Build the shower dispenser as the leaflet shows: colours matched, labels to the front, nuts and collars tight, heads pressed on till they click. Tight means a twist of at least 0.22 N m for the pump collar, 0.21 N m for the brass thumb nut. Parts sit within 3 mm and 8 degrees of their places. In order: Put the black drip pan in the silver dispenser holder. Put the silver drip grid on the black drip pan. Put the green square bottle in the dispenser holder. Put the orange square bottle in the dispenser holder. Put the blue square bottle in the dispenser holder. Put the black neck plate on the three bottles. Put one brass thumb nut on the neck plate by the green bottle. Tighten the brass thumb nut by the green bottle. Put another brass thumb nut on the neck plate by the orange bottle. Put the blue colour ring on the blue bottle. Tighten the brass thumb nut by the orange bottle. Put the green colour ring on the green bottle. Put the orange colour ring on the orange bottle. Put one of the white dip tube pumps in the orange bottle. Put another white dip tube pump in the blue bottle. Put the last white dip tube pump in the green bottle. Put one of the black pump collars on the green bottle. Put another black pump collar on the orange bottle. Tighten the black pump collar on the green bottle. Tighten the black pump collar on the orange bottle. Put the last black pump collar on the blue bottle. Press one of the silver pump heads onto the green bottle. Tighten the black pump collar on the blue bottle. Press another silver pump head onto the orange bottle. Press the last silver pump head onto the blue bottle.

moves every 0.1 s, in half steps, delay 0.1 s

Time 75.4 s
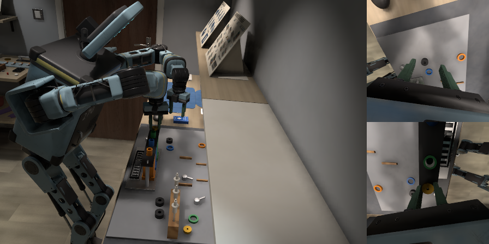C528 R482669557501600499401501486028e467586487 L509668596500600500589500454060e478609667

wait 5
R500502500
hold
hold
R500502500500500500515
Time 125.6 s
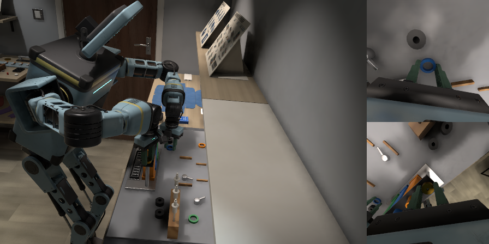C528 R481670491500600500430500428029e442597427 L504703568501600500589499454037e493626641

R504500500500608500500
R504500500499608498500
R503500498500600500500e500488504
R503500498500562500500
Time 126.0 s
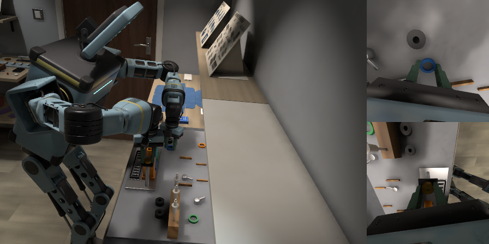C528 R481670491500600500400500501029e442596427 L504703568500600500589500454037e493625641

R503500498500522500500
hold
hold
R502500499500500500500
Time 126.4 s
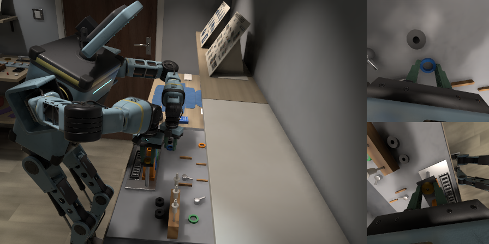C528 R481670491500600500402500520029e442595427 L504703568501600500589500454037e493625641

hold
hold
hold
R500500500500500500500
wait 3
R500500500500500500515
R500500500500500500512
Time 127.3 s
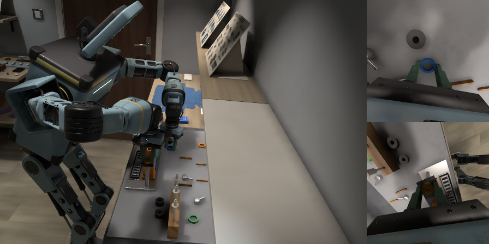C528 R481670491500600500402500521031e442595427 L504703568500600500589500454037e493625641

R500500500500498500500
R502500499500468500500
R502500499500426500500
R502500499500400500500
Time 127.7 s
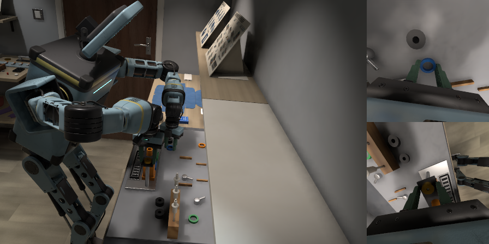C528 R481670491500600500400500503041e442596427 L504703568500600500589500454037e493625641

R502500499500390500500e502502499
R500500500499388498500
R498500501499388498500
R500498500500388500500e498504497
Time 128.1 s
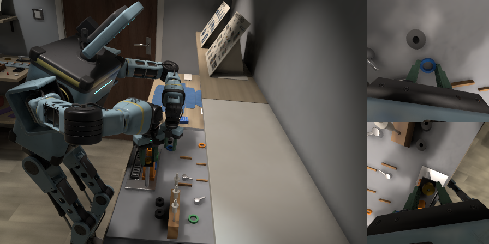C528 R481670491501600500430500428041e442598427 L504703568501600500589500454037e493626641

R500500500500388500500
R502500499500388500500
R499504498498388501500
R500498500500388500500e498500497
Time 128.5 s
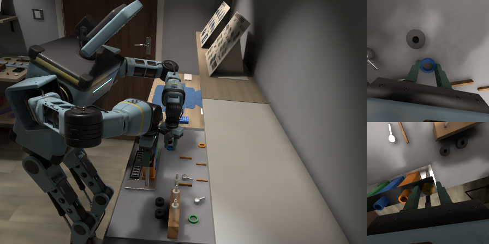C528 R481670491500600500509499400041e442600426 L504703568500600500589500454037e493625640

R498500501500388500500
R500500500500388500500
R500500500500388500500
R500502500500388500500e499502498
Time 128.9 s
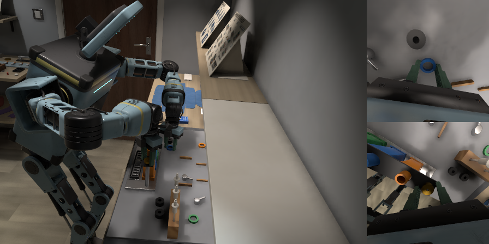C528 R481670491501600499581499441041e442601426 L504703568501600500589500454037e493625641

R500500500500388500500
R501498502500388500500
R500500500500388500500
R502500499500388500500e499500498
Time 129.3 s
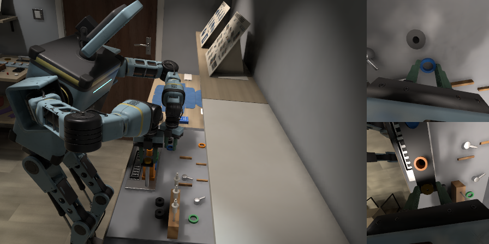C528 R481670491501600500597499523041e442602425 L504703568500600500589500454037e493625641

R500502500500388500500
R500500500498388501500
R500500500498388501500
R500500500500414500460e500500500
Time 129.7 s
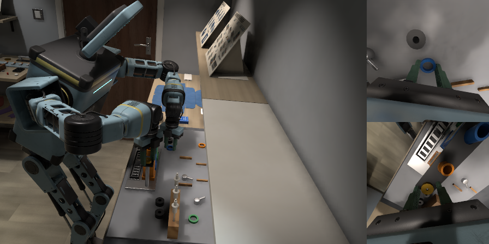C528 R481670491500600499547500588041e442603425 L504703568500600500589500454037e493625641

R500500500500458500500
hold
hold
hold
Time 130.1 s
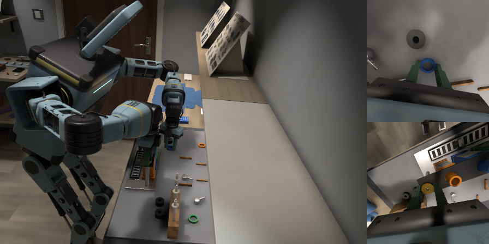C528 R481670491500600499519500598029e442603425 L504703568500600500589500454037e493625641

hold
R500500500500544500500
R500500500500588500500
R500500500500602500500e502496503
R501500502500602500500
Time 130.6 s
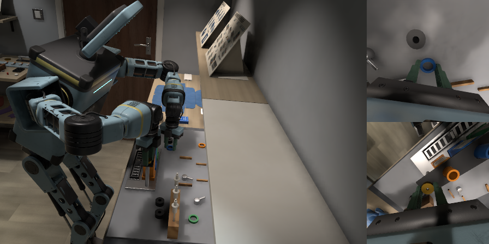C528 R481670491500600499558500582029e442603425 L504703568500600500589500454037e493625641

R501500502500602500500e502494503
R501500502500602500500
R502500503500602500500e501494502
R502500503500602500500
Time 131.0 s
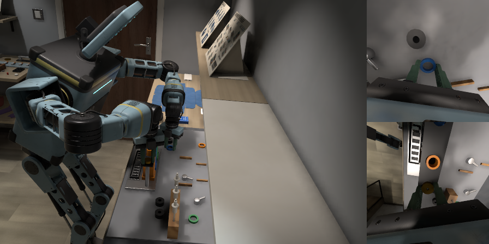C528 R481670491500600499598500517029e442602425 L504703568501600500589500454037e493625641

R502500503500602500500e502494503
R504500502502602499500
R504500502502602499500e499490503
R504500502500604500500
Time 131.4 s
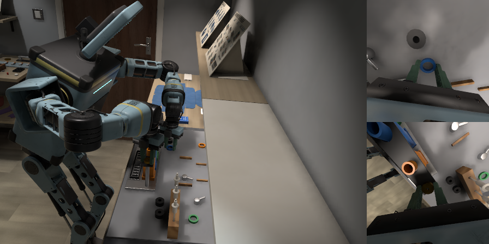C528 R480670491500600500582500443029e441600426 L504703568501600500589500454037e493625641

R507500503499604498500
R506500501499602498500
R506500501501602497500e498490501
R506500501501598497500
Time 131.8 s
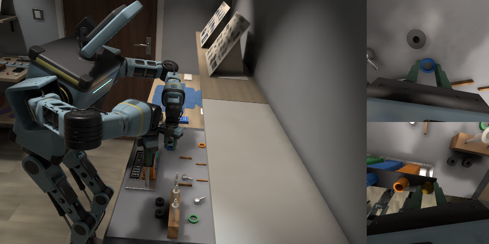C528 R480670491499600500518500402029e442599426 L504703568501600500589500454037e493625641

R507500500499574498500
R507500500499548498500
R506498499499538498500
R506498499499536498500
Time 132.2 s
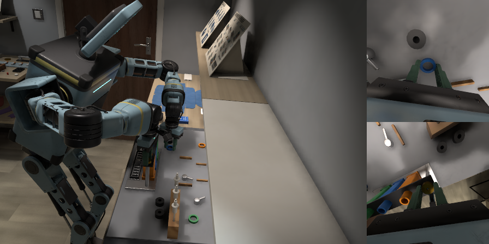C528 R480670491500600500469500405029e442599426 L504703568501600500589500454037e493625640

R506498499499536498500
R506498499499536498500e502494503
R506498499499536498500
R506498499499534498500
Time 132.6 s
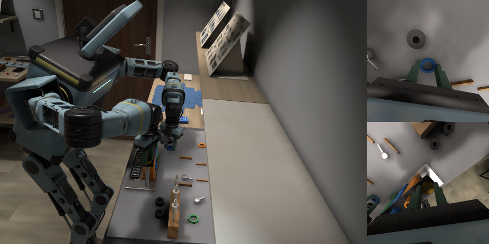C528 R480670491500600500445500417029e442598426 L503703568500600500589500454037e493626641

R504498500499526498500
R503498501500518500500
R503498501500514500500
R501498502500512500500
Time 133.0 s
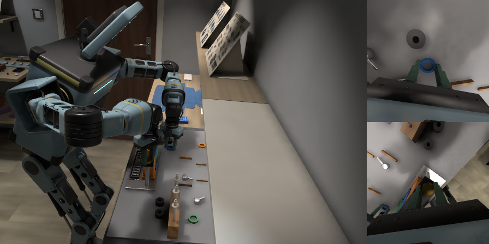C528 R481670491500600499431500428029e442598427 L504703568500600500589500454037e493626641

R501498502502512499500
R501498502502514499500
R501498502500522500500e501490502
R501500502500530500500
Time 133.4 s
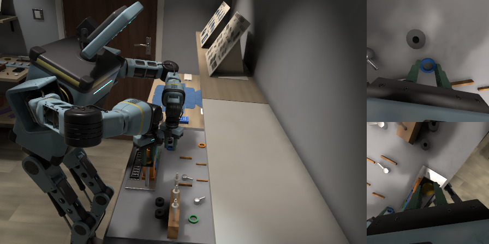C528 R481670491500600500424500435028e442597427 L504703568500600500589500454037e493626641

R501500502500534500500
R500500500500498500500 L500500500
hold
hold
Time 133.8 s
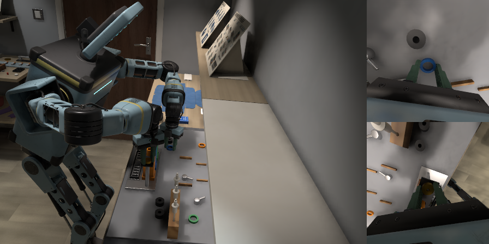C528 R481670491500600499418500443028e442597427 L504703568501600500589500454037e493626641

hold
hold
R500500500500512500500
R500500500500524500500
R500500500500522500500
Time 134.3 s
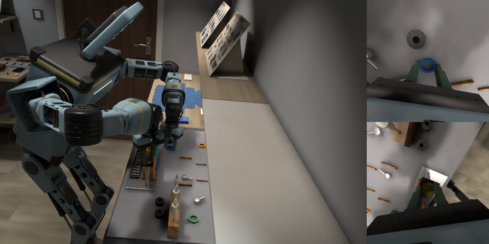C528 R481670491500600499416500446028e442597427 L504703568500600500589500454037e493626641

hold
hold
R500500500500502500515
R500500500500502500513
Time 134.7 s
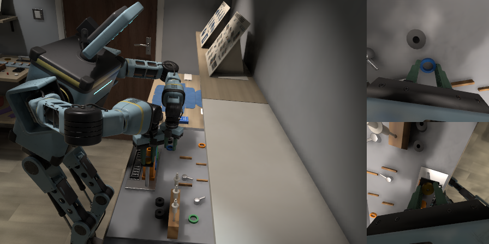C528 R481670491500600499413500452029e442597427 L504703568500600500589500454037e493626641

hold
hold
R500496500 L500496500
R500480500500498500500 L500480500500498500500
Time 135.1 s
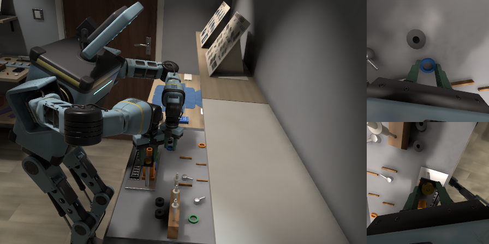C528 R481670491500600499412500452041e442597427 L504703568500600500589500454037e493626641

R503462501500496500500 L500460496500496500500
R507454500 L499438487502486499500
R513460499500498500500e497476507 L497424476502474499500
R528478496500496500500 L494422464500462500500
